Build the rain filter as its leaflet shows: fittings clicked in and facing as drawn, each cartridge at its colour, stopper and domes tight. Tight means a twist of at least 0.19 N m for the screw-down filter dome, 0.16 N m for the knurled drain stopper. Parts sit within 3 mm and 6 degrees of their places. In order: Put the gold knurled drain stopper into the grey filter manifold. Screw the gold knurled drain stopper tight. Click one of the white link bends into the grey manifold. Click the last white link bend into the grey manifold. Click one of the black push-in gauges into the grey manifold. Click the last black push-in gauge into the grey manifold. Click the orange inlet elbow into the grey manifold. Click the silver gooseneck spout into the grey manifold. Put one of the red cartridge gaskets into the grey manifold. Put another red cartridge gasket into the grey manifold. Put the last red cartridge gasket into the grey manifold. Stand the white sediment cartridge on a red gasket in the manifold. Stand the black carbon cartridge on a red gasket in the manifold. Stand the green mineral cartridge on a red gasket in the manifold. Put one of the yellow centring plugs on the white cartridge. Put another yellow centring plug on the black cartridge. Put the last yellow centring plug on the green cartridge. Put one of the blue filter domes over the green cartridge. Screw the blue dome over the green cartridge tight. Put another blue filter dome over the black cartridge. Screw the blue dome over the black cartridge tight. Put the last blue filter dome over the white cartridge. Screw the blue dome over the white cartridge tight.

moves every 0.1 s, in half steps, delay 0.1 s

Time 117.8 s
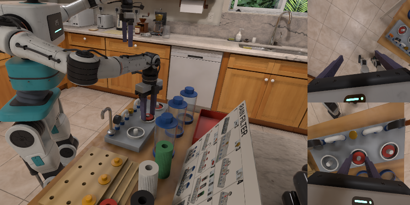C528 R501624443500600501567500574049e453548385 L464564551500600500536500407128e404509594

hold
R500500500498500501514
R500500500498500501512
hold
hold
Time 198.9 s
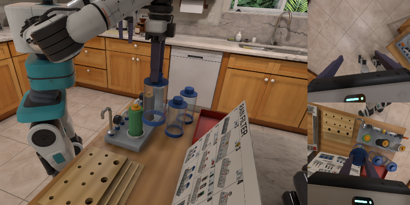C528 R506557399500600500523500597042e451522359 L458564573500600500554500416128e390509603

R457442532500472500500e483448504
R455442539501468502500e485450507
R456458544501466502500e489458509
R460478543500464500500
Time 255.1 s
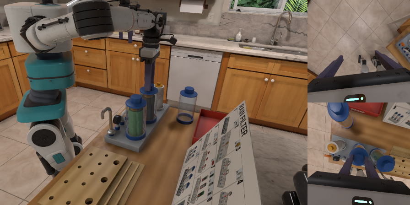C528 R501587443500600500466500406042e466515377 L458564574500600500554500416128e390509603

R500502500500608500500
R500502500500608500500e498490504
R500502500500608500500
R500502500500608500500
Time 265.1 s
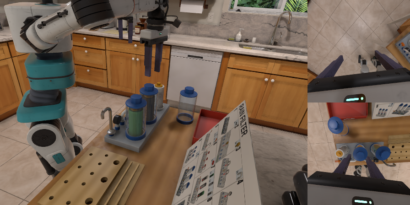C528 R505569444500600501449501414062e466508380 L458564573500600500554500416128e390509603

R573492524499468498500
R582514527500466500500e531500563
R587528527502466499500
R587540527500466497500
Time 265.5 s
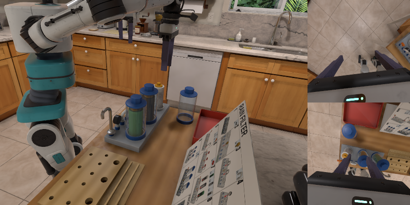C528 R520566449499600500473500404062e472506392 L458564573500600500554500416128e390509603

R583550526500468497500
R579554524500468497500
R572554522500466497500
R557552517500466497500
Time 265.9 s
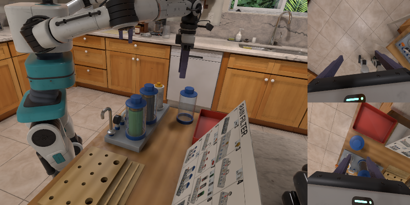C528 R538575455498600500498500400062e480513409 L458564573500600500554500416128e390509603

R543548513500468497500
R527538506499476496500
R513526502500484497500
R503514500500492497500
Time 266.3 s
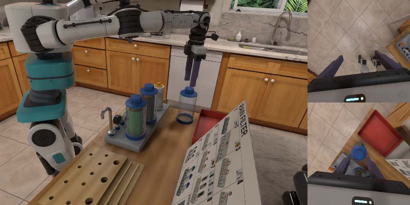C528 R547585458499600500520501402062e483521420 L458564574500600500554500416128e390509603

hold
hold
R502498499500500500500
hold
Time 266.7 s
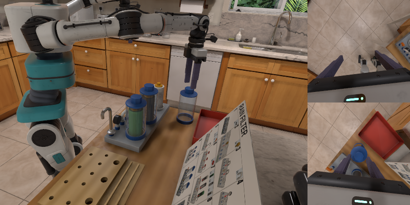C528 R548587458500600500524500403062e483521420 L458564573500600500554500416128e390509603

hold
R500518503
R500534503e503506503
R500540500e502510499
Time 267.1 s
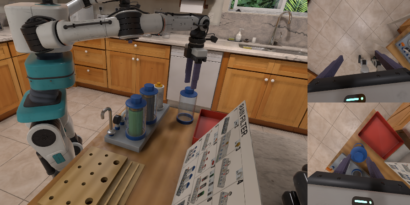C528 R548588458500600500524500403062e483522420 L458564573500600500554500416128e390509603

R500532500
R500520500
R500506500
hold
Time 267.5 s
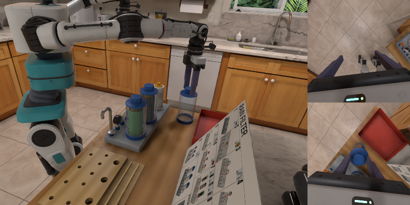C528 R548595458500600500524500403062e483524420 L458564573500600500554500416128e390509603

hold
R500500500500500500460
R500500500500500500460
R500500500500500500460
hold
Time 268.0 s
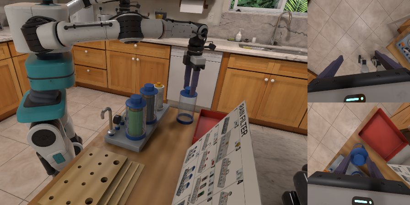C528 R548595458500600500524500403062e483524419 L458564573500600500554500416128e390509603

R500500500500500500460
R500500500500500500490
R500500500500500500490
R500500500500500500490
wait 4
R499476498500492500500
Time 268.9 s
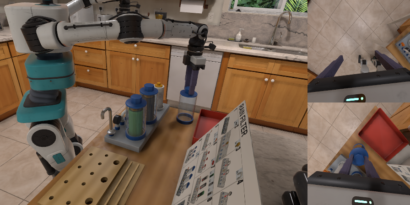C528 R548595458500600501524501403042e483524419 L458564573500600500554500416128e390509603

R497450497500484500500
R492428494500474500500
R481422487500468500500
R473420487500464500500
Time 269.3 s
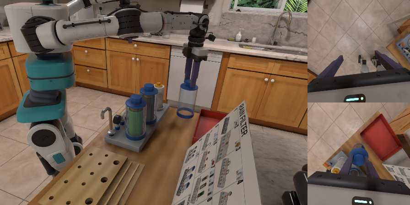C528 R546584457500600500538500408042e483520418 L458564574500600500554500416128e390509603

R466424485500464500500e487456464
R461428489500464500500e484458463
R457432493500464500500e484464466
R452436499498462501500
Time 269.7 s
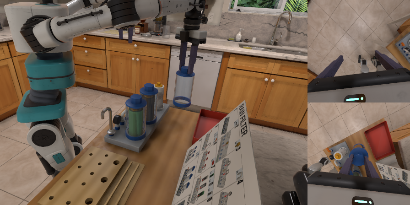C528 R539568454501600500562500422042e479511410 L458564573500600500554500416128e390509603

R450438506500464503500
R451440514501464502500
R450444519500464500500
R451450526500464500500
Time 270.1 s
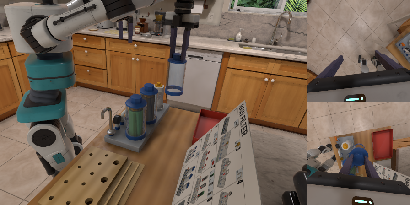C528 R528555456500600501582500442042e476505405 L458564574500600500554500416128e390509603

R454456535500464500500
R458464540500464500500e493476517
R462472541500464500500
R466486540501464502500
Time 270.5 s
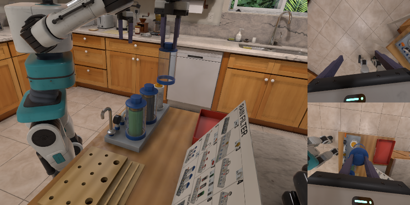C528 R518546464500600500594500467042e474501406 L458564574500600500554500416128e390509603

R472498538501464502500
R479516531500464500500
R488532523500466500500
R495554512500476500500
